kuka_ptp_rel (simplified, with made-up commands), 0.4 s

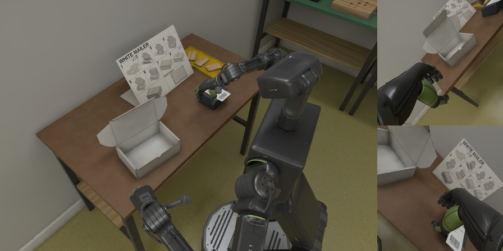R joints 63 67 -57 138 55 -87 65, 400 -234 1012, 0 1 -100, 100 0 0, 50, tips 15 14 124, 21 79 125, 4 79 125, -13 80 121, -27 81 109. L joints 124 108 -113 128 100 -58 -15, 354 347 1041, 14 -10 -98, -81 57 -17, 46, tips 15 -16 124, 21 -77 125, 4 -77 125, -13 -78 121, -27 -79 109. Torso joints 437. Base. Camera 24 688 1984, 30 -58 -76, -89 -45 0

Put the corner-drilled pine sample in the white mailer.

R: PTP_REL {A1 0.10, A2 -0.32, A3 -0.05, A4 0.18, A5 -0.12, A6 -0.41, A7 0.27}
R: GRIP(50.1)
L: PTP_REL {A1 0.01, A2 0.22, A3 0.03, A4 -0.10, A5 0.17, A6 -0.08, A7 -0.33}
SET_base({forward 29.4, left -72.3, turn_left 4.87})
